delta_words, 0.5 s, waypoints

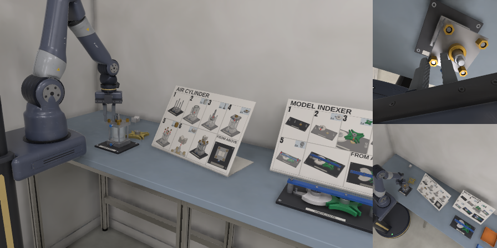R -319 394 1304, 0 100 -1, 99 1 14, 21. Base. Camera 523, 1 30 96, 100 -5 0

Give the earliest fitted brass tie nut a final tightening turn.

R left 1 up 25 away 20 ccw 25 B500500500
